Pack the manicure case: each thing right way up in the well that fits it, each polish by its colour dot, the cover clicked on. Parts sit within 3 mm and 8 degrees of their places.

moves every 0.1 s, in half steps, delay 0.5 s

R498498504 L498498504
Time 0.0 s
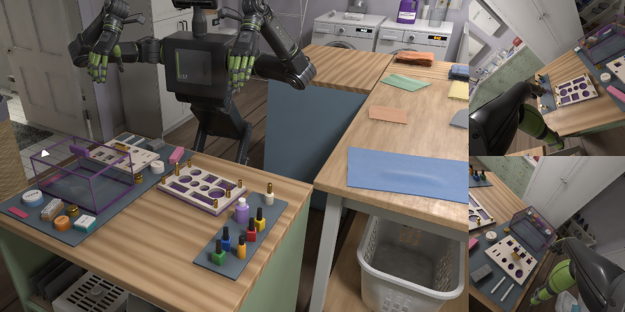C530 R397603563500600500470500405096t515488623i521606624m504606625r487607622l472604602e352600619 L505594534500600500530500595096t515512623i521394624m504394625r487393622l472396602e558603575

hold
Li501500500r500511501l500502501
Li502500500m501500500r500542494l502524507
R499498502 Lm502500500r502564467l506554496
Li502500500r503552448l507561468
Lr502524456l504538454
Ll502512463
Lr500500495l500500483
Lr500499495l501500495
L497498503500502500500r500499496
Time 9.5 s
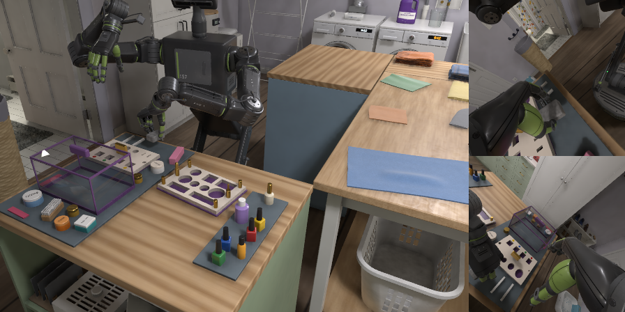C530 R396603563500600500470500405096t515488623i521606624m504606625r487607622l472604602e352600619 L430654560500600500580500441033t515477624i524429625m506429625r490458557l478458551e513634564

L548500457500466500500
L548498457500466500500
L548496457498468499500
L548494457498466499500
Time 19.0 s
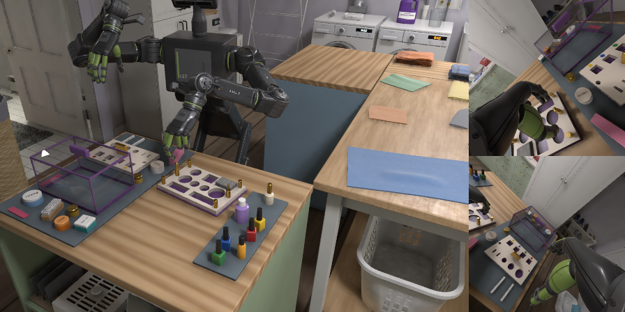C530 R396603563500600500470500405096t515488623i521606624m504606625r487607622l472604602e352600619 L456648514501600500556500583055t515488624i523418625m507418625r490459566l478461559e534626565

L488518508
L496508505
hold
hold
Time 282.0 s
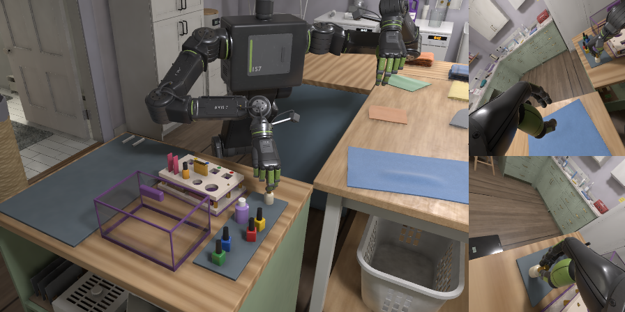C530 R529656480500600500518500402006t515535624i524554625m506557626r490541557l479541552e448611517 L613593533500600499515501599032t515477624i524430625m507430625r490459566l479461560e658586606

R493442501e500470489
R473448502e481470499
R450458501e459476511
R435474501e443482522
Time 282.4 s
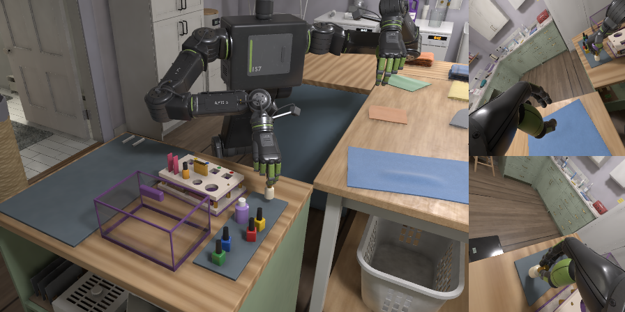C530 R529650480500600500518500402006t515535625i524554625m506557626r490542557l478542552e448609516 L612593533500600499515501599032t515477624i524430625m507430625r490459566l479461560e658586606

R426490502
R423498503t498507498i499498500
R423498503502502501500
R427496505
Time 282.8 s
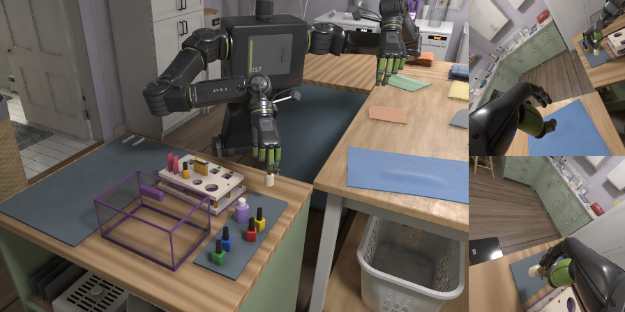C530 R527638480500600500518500402006t515535625i524554625m506557626r490542557l478542552e446603515 L613593533500600499515501599032t515477624i524430625m507430625r490459566l479461560e658586606

R428496507
R427500509
R424504512
R428504512
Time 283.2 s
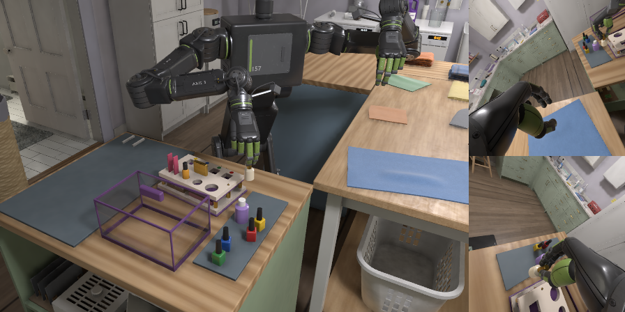C530 R511635480500600500518500402006t515535625i524554625m506557626r490542557l478542552e432600521 L612593533500600499515501599032t515477624i524430625m507430625r490459566l479461560e658585606

R436504513
R445504512
R452506511
R468510510499500502500
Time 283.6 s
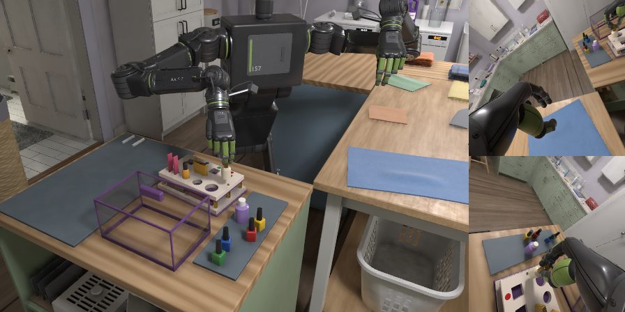C530 R495635481500600501518501402006t515535625i524554626m506557626r490542557l478542552e419597531 L612593533500600499515501599032t515477624i524430625m507430625r490459566l479461560e658586606

R480516507
R492516503
R497512501
R499506502
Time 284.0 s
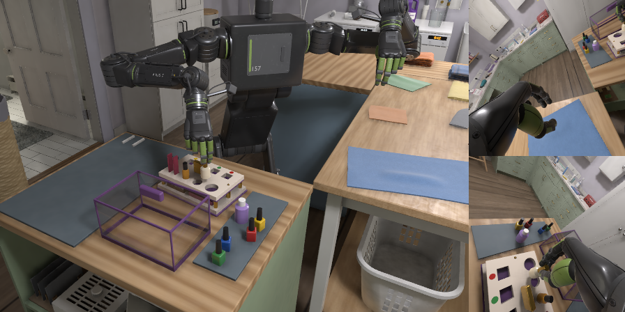C530 R481637483500600501517501402006t514535625i524554626m506557626r490542557l478542552e408592543 L612593533500600499515501599032t515477624i524430625m507430625r490459566l479461560e658586606

hold
hold
hold
hold
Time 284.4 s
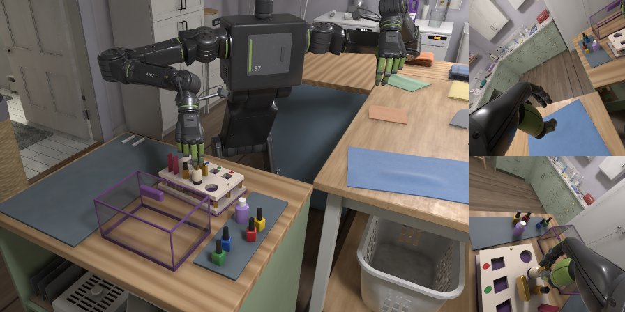C530 R476640484499600500518501402006t514535625i524554626m506557626r490542557l478542552e405590548 L612593533500600499515501599032t515477624i524430625m507430625r490459566l479461560e658586606

hold
hold
R503498503
hold
hold
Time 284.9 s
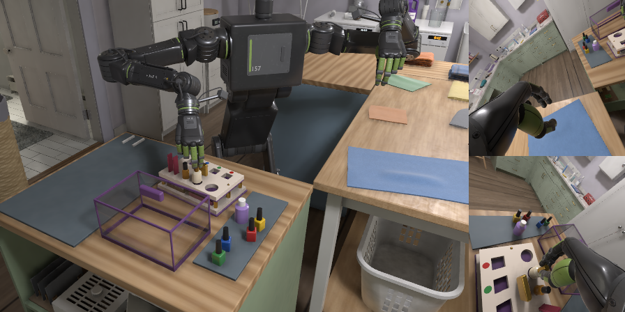C530 R476641484499600500517501402006t514535625i524554626m506557626r490542557l478542552e405590548 L612593533500600499515501599032t515477624i524430625m507430625r490459566l479461560e658586606

hold
hold
R499498502499500497500
R499500502
R499502502498500499500
R499502502498500499500
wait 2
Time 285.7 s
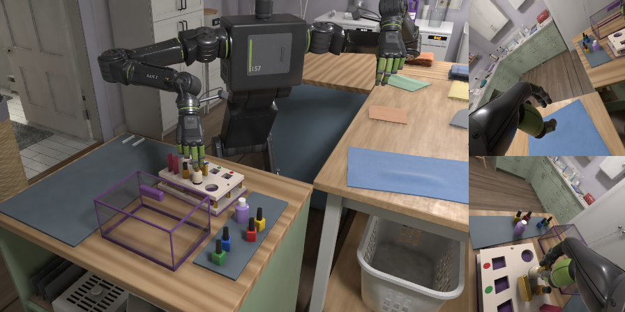C530 R476641484499600500517501402006t514535625i524554626m506557626r490542557l478542552e405590548 L612593533500600499515501599032t515477624i524430625m507430625r490459566l479461560e658586606

hold
hold
hold
hold
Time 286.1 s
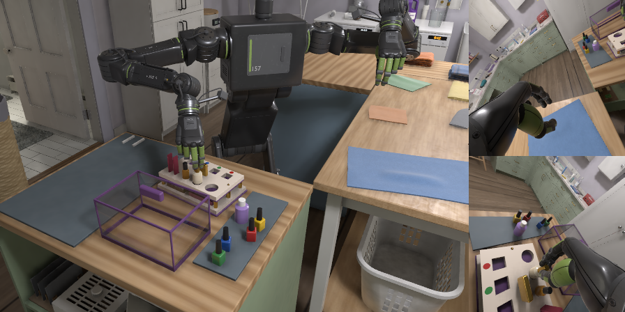C530 R476642484501600499518499402006t514535625i524554626m506557626r490542557l478542552e405590548 L612593533500600499515501599032t515477624i524430625m507430625r490459566l479461560e658586606

hold
R497498501
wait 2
R499500502
hold
R499502502
R499502502
R500502500
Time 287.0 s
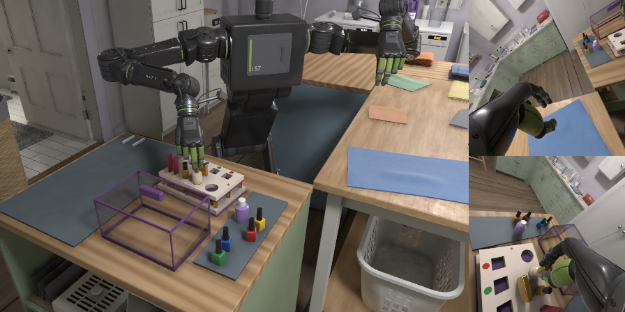C530 R476642484501600499518499402006t514535625i524554626m506557626r490542557l478542552e405590549 L612593533500600499515501599032t515477624i524430625m507430625r490459566l479461560e658586606

R502504501
R501504503
R501504503
R499504502
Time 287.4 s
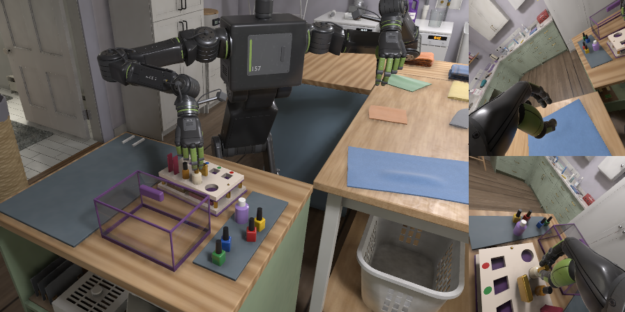C530 R476643484501600499517499402006t514535625i524554626m506557626r490542557l478542552e405590549 L612593533500600499515501599032t515477624i524430625m507430625r490459566l479461560e658586606

R499504502
R499502502
R501502503
R501502503
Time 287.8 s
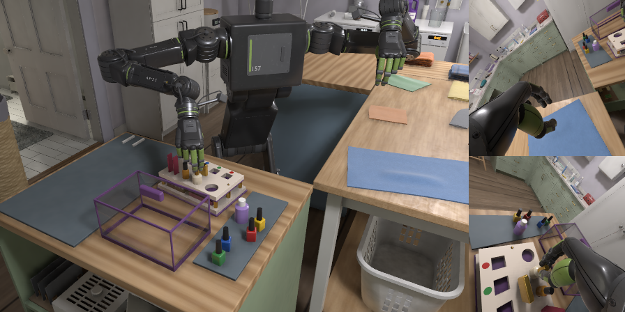C530 R476644484501600499517499402006t514535625i524554626m506557626r490542557l478542552e405591548 L612593533500600499515501599032t515477624i524430625m507430625r490459566l479461560e658586606

hold
R499500502
hold
hold
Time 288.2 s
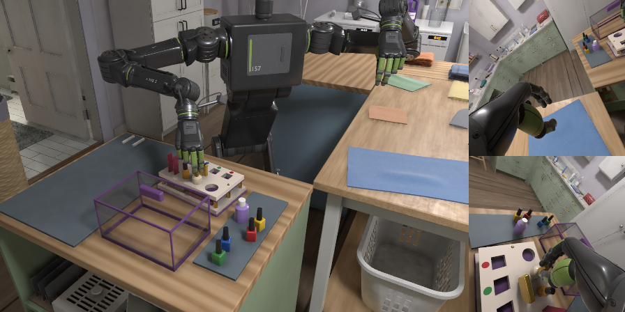C530 R476645484501600499518499402006t514535625i524554626m506557626r490542557l478542552e405591548 L612593533500600499515501599032t515477624i524430625m507430625r490459566l479461560e658586606

R499498502
hold
hold
hold
hold
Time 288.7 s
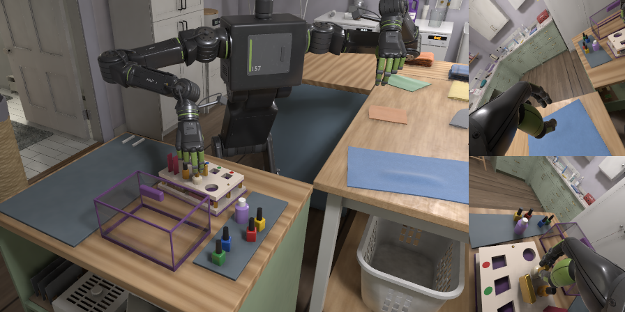C530 R476646484501600499518499402006t514535625i524553626m506557626r490542557l478542552e405591548 L612593533500600499515501599032t515477624i524430625m507430625r490459566l479461560e658586606

hold
Rt500504499i500499500m500496498
Rt500501500i500499500m500499500
Rt500498500i500502500m500502500
Rt500496500i500505500m500504500
Rt500491499i500513500m500510499r500499502l500499501
Ri500512499m500509499r500498503l500500503
Rt500496500i500508500m500505500r500497504l501498505
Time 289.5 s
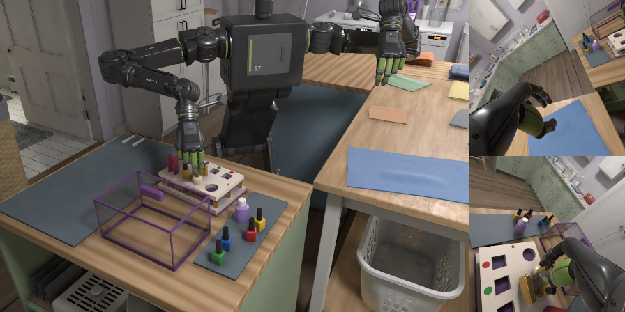C530 R476645484501600499518499402006t515534625i524554626m506557626r490542557l478542552e405591548 L612593533500600499515501599032t515477624i524430625m507430625r490459566l479461560e658586606

Rt500501500i500502500m500501500r500498504l500499503
R499494502
R499490502r500500502l500500502
R500484500r500500502
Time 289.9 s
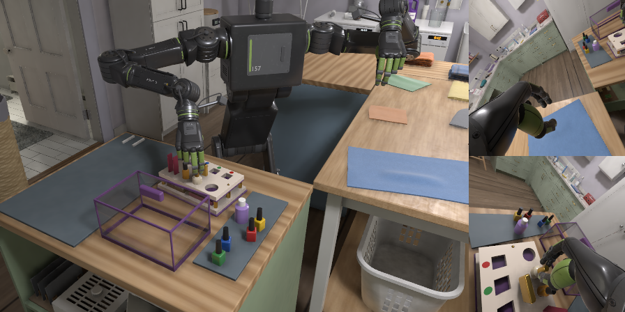C530 R476646484501600499517499402019t515528624i524561626m506564626r490542558l478541553e405591548 L612593533500600499515501599032t515477624i524430625m507430625r490459566l479461560e658586606

R499476502
R501472503r500501502l501500501
R501472503
R501474503
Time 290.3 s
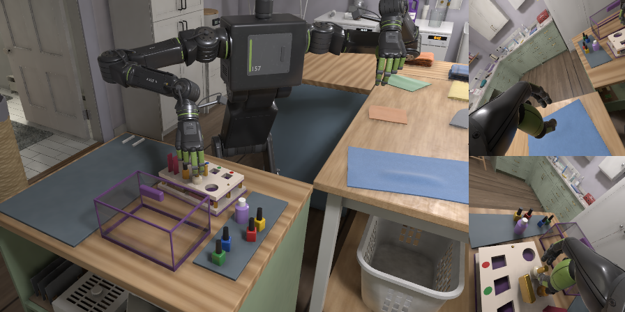C530 R476645484501600499517499402024t515527624i524566625m506567626r490539563l478540556e405591548 L612593533500600499515501599032t515477624i524430625m507430625r490459566l479461560e658586606

R499478502l500499501
R499486502
R499492502
hold
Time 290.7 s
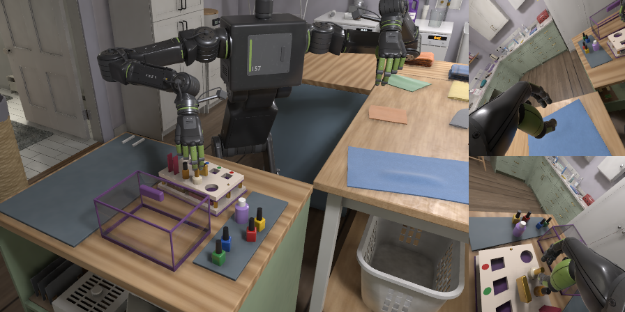C530 R476640484501600499518499402024t515528624i524566625m506567626r490540565l479540559e405590548 L612593533500600499515501599032t515477624i524430625m507430625r490459566l479461560e658586606

hold
R503500499500498500500
R506500496500494500500
R514500493500488500500
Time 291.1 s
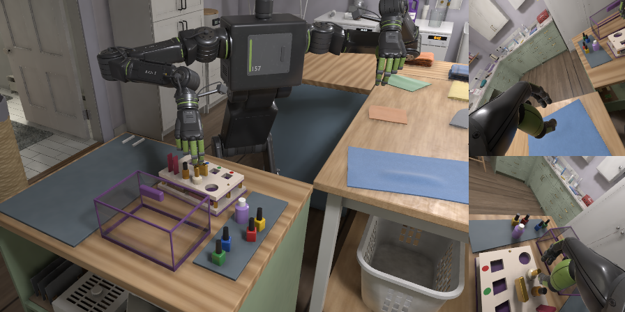C530 R476637484501600499517499402024t515528624i524566625m506567626r490540566l479539560e405589548 L612593533500600499515501599032t515477624i524430625m507430625r490459566l479461560e658586606

R521498487500484500500i500501500
R527498481500480500500
R531496478498476499500t500499500
R536496476498472499500
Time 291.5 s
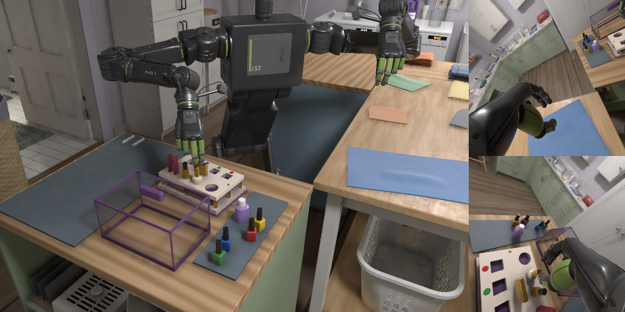C530 R476637483501600499519499402024t515528624i524566625m506567626r490540566l478539560e405589548 L612593533500600499515501599032t515477624i524430625m507430625r490459566l479461560e658586606

R541498474500468500500m500501500
R543500470500466500500
R543500468500466500500
R546500467498466499500
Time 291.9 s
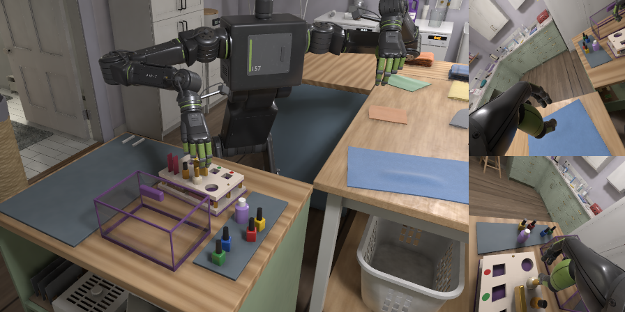C530 R481637480501600500532500405024t515528624i524567625m506567626r490540566l478539560e407591545 L612593533500600499515501599032t515477624i524430625m507430625r490459566l479461560e658586606

R545500469498466499500t500499500i500501500
R543502468500466500500
R543502468500466500500m500501500
R543502468498466499500
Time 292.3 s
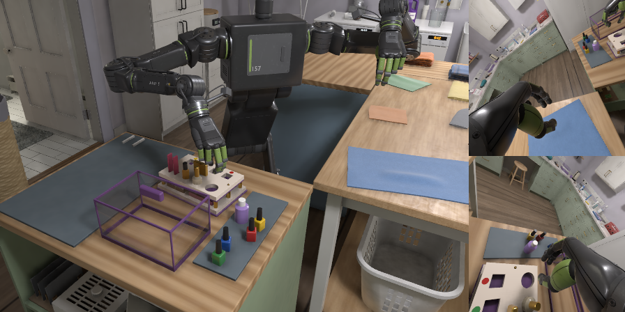C530 R490637473501600500554500416026t515527624i524567626m506567626r490540566l478539560e413595538 L612593533500600499515501599032t515477624i524430625m507430625r490459566l479461560e658586606

R542502467497466501500i500501500
R543500468497464501500e557500461
R545498469500464500500t501499500
R543498468500466500500
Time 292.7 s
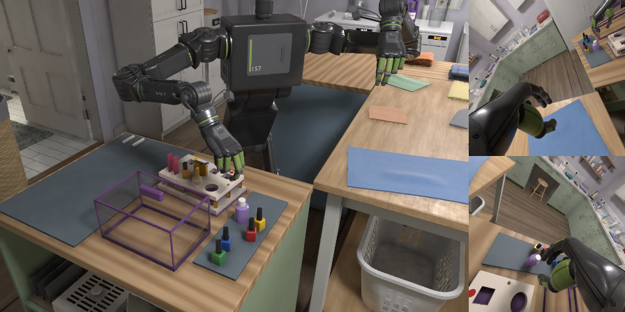C530 R500638465501600501574500433027t514526624i524568626m506567626r490540566l478539560e422598529 L612593533500600499515501599032t515477624i524430625m507430625r490459566l479461560e658585606

R541502469498468499500
R535512473498472499500
R527526481500476500500
R517534490500486500500
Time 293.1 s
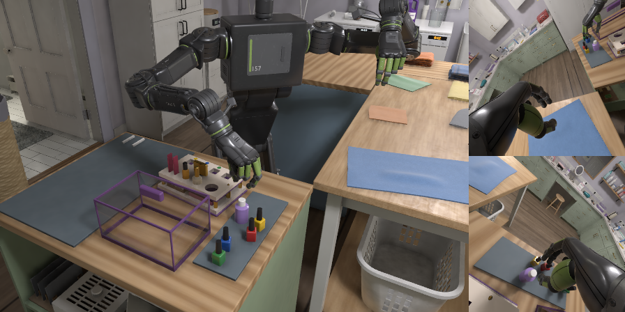C530 R510639458500600500589500455028t514526624i524568626m506568626r490540566l478539560e433600521 L612593533500600499515501599032t515477624i524430625m507430625r490459566l479461560e658585606

R506536496498494499500
R500528500
R499518502
R499506502
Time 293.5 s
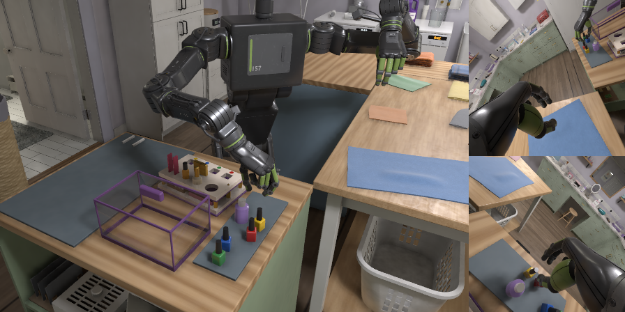C530 R519641451500600501597500477029t515525624i524569626m506568626r490540566l478539560e448601514 L612593533500600499515501599032t515477624i524430625m507430625r490459566l479461560e658585606

hold
hold
hold
R497498503
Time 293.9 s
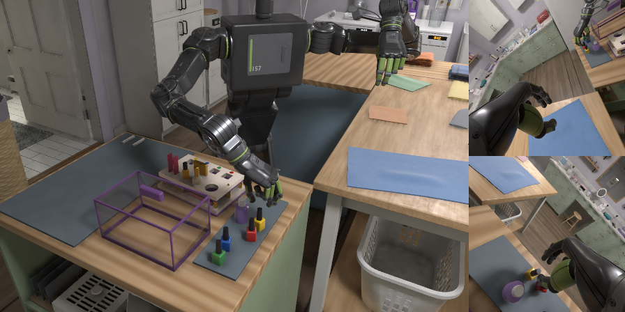C530 R521648450501600500598499482029t515525624i524569626m506568626r490540566l478539560e453603513 L612593533500600499515501599032t515477624i524430625m507430625r490459566l479461560e658585607

hold
hold
R499498502
hold
R498502504
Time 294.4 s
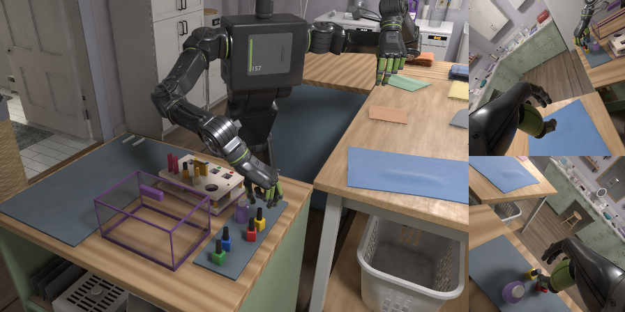C530 R521649450501600500598499481029t515525624i524569626m506568626r490540566l478539560e454604513 L612593533500600499515501599032t515477624i524430625m507430625r490459566l479461560e658585607

R497508503499500502500
R494514504
R496520505500498500500
R497522503
R497520501
R497514501
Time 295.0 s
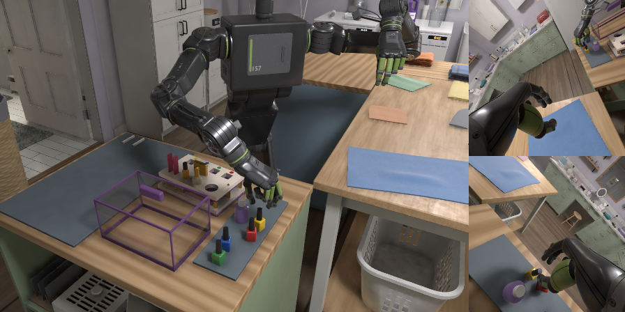C530 R521649450500600500598500481029t515525624i524569626m506568626r490540566l478539560e453604513 L612593533500600499515501599032t515477624i524430625m507430625r490459566l479461560e658585606

R497510501
hold
R498500504
Rt500505500i500494500m500494500
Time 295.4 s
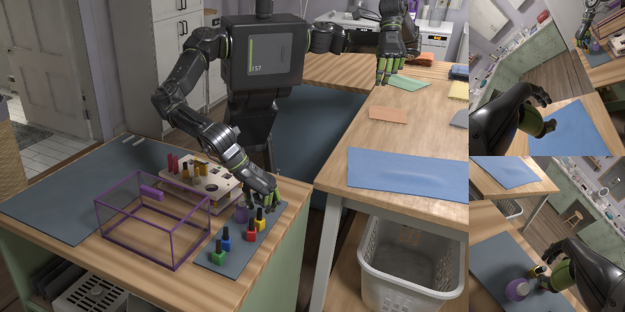C530 R520654450500600500598500482029t515525624i524569626m506568626r490540566l478539560e454606513 L612593533500600499515501599032t515477624i524430625m507430625r490459566l479461560e658585606

R497498501
Rt500505500i500494500m500494500
Rt500504500i500494500m500494500
Rt500504500i500494500m500494500
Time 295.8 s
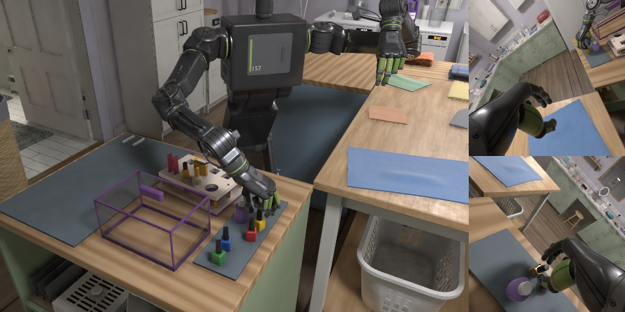C530 R520656450500600500598500482029t515525624i524569626m506568626r490540566l478539560e454607514 L612593533500600499515501599032t515477624i524430625m507430625r490459566l479461560e658585606

Rt500504500i500494500m500494500
Rt500504500i500494500m500494500
Rt499504500i500494500
Rt500502499i499498499m500498498
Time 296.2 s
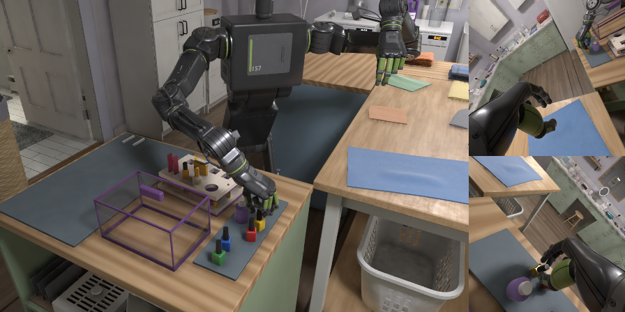C530 R520656450500600500598500482017t515530624i524562626m506562626r490540566l478539560e454607514 L612593533500600499515501599032t515477624i524430625m507430625r490459566l479461560e658585606

Rt500507497i499498498m499497497r500500499l500500499
Rt501511496i498497498m499495497r500500497l501500497
Rt501510497
Rt500506499i499497499m500496499r500500497l501501497
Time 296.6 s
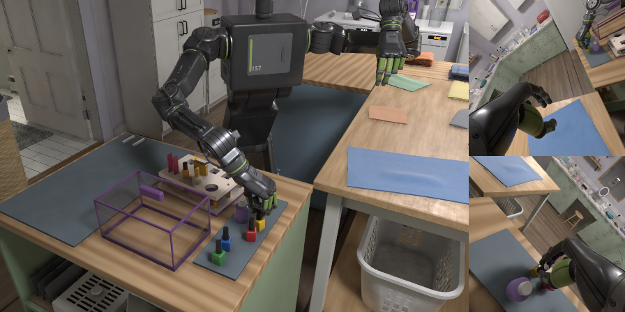C530 R520656450500600500598500482008t516533625i524556626m507556627r490540566l478539560e454607514 L612593533500600499515501599032t515477624i524430625m507430625r490459566l479461560e658585606

Rr500500497l501500497
Rl500500498
Rr500500497l500500498
hold
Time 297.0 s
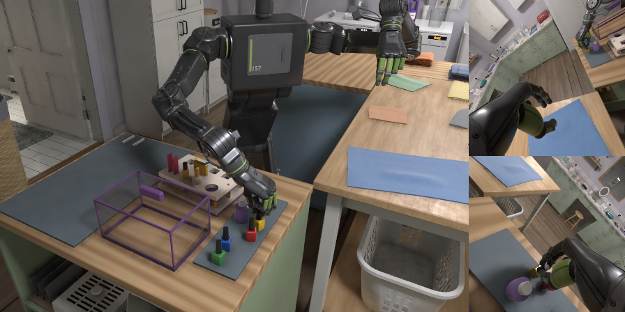C530 R520656450500600500598500482006t516535624i524555625m506556625r490540564l479539558e454607514 L612593533500600499515501599032t515477624i524430625m507430625r490459566l479461560e658585606

R499494502
R498488504r500501499l500501499
R498480504
R497470501
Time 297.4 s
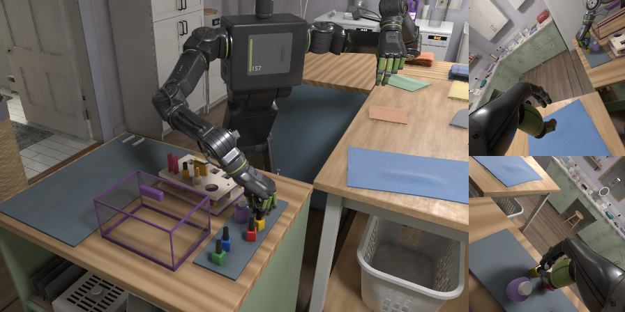C530 R520656450500600500598500482006t515534624i523555625m506556626r490540561l479539555e454607514 L612593533500600499515501599032t515477624i524430625m507430625r490459566l479461560e658585606

R499460502r500501499l500501499
R499452502
R498442504e497470492
R498434504e495466491
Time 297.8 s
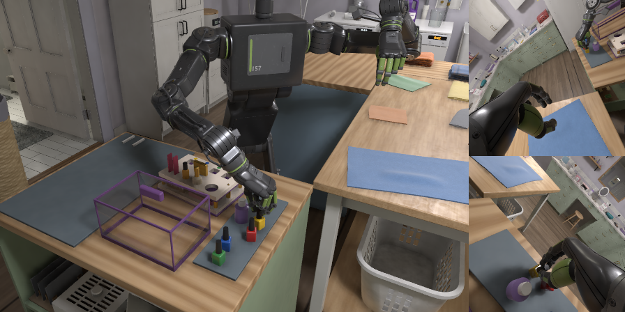C530 R520655450500600500598500482006t515534624i523555625m506556626r490540559l479540553e454607514 L612593533500600499515501599032t515477624i524430625m507430625r490459566l479461560e658585606

R493438521
R484456550
R476470568500498500500
R473488577t499507498m500496498r500501499
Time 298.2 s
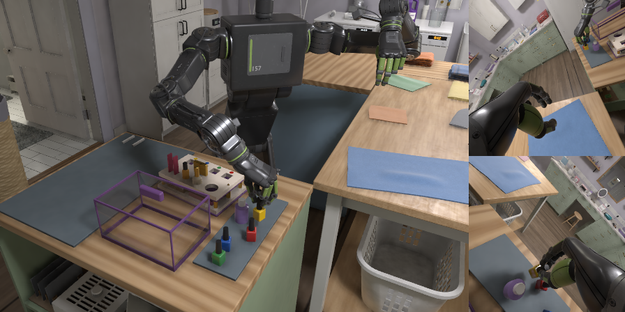C530 R520646450500600500598500482006t515534624i523555625m506556626r490541558l478541552e453604513 L612593533500600499515501599032t515477624i524430625m507430625r490459566l479461560e658585607

R472496579t499508498
R472496579502498501500t500509497i499496499m500495498l500500499
R471496577t500510497r499501499
R465500574m500495497e442490541
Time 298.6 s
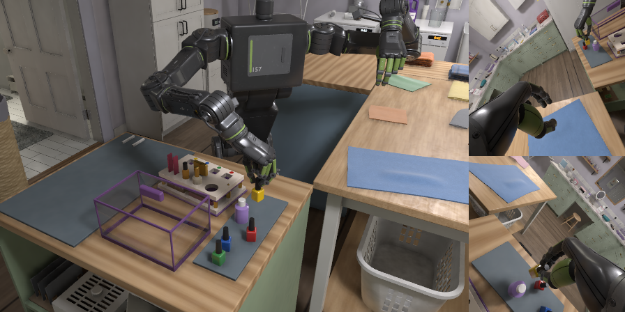C530 R518635457500600499598500482006t515534624i523555625m506556626r490541558l478541552e447599513 L613593533500600499515501599032t515477624i524430625m507430625r490459566l479461560e658586606

R457500573501498498500t500509497i499495498m500494497
R450498570
R444498563502498501500
R440498557
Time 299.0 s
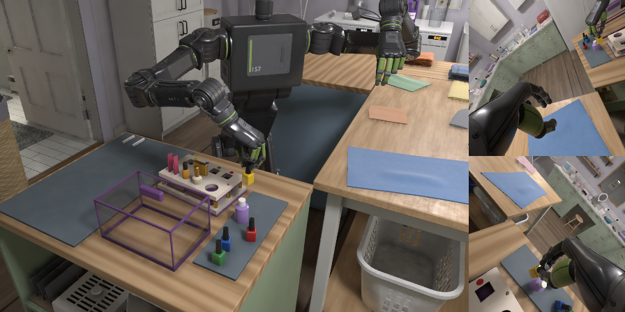C530 R512634474499600499599501484006t515535624i523555626m506556626r490542557l478541552e433600521 L612593533500600499515501599032t515477624i524430625m507430625r490459566l479461560e658586606

R437502554502498501500
R434506551
R435506547500498500500t500506498i500498499m499496498
R437504548500496500500
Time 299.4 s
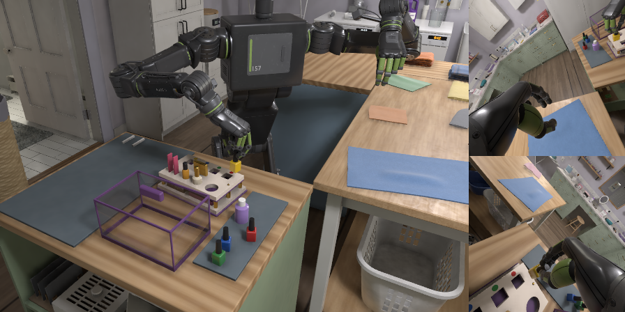C530 R502634489500600499599500485006t515535624i523555625m507556626r489543556l478541551e419597532 L612593533500600499515501599032t515477624i524430625m507430625r490459566l479461560e658585606

R437502548
R440500547r500500501l501500501
R444500542
R451502534502498501500
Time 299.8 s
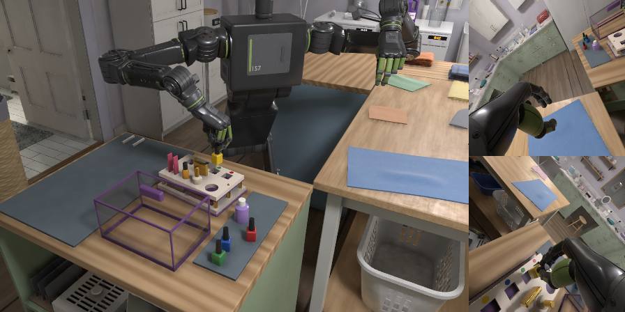C530 R488635500499600500599501486006t515534624i524555625m507556626r489543556l478541551e407591546 L612593533500600499515501599032t515477624i524430625m507430625r490459566l479461560e658585606

R464510524
R479520515
R490522509
R497516503
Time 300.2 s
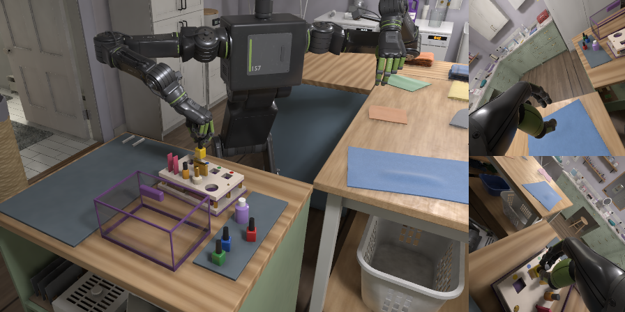C530 R474636510499600499599501487006t515534624i524555625m506556626r490543557l478541552e399580562 L612593533500600499515501599032t515477624i524430625m507430625r490459566l479461560e658585606

R497510501
hold
hold
hold
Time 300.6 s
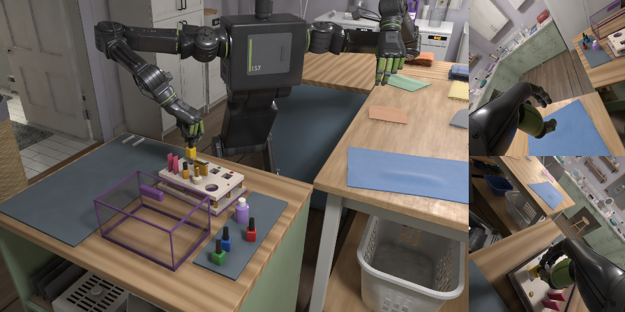C530 R468639515499600500599501488006t515534624i524555625m506556626r490543557l478541552e397573570 L612593533500600499515501599032t515477624i524430625m507430625r490459566l479461560e658585606

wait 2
R502498501501498498500
R502500496499496497500
R501502492500494496500
R501504492502492496500
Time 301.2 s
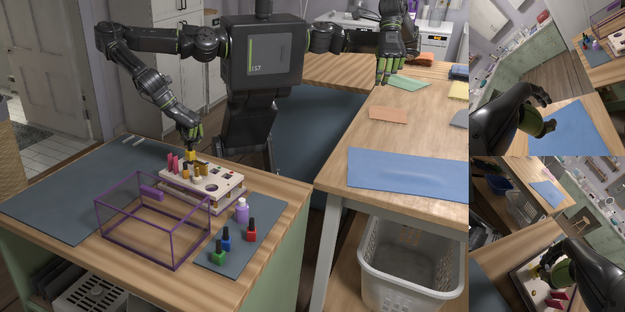C530 R467641515499600500599501488006t515534624i524555625m506556626r490543557l478541552e397573570 L612593533500600499515501599032t515477624i524430625m507430625r490459566l479461560e658585606

R502502494501494498500
R501500498
hold
R498498504500500500500
hold
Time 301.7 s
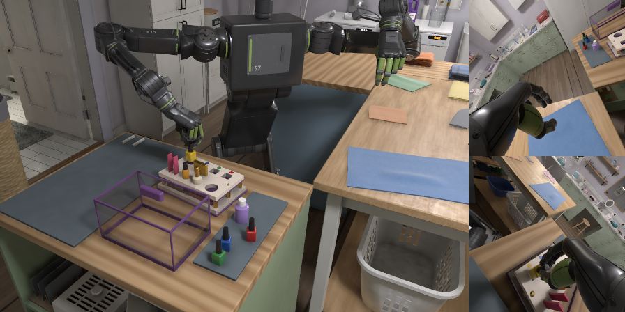C530 R467642514501600500600499491006t515534624i524555625m506556626r490543557l478541552e397574569 L612593533500600499515501599032t515477624i524430625m507430625r490459566l479461560e658585606

hold
hold
R501498503
hold
